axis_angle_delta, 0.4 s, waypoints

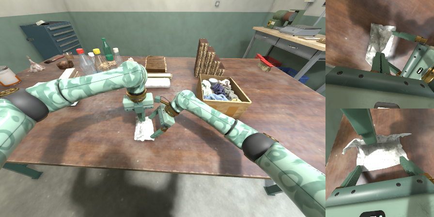R 526 76 816, -16 69 -71, 97 23 0, 109. L 516 115 883, -1 -1 -100, 22 -98 1, 2. Camera 200 4 1258, 72 4 -70, 6 -100 0

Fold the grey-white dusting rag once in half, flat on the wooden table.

right position: 0.2 -0.8 0.6; rotation: -0.74 0.46 0.49 0.4; gripper: 10.9
left position: 0.4 -1.4 -1.1; rotation: 0.22 -0.95 0.24 0.5; gripper: 0.2
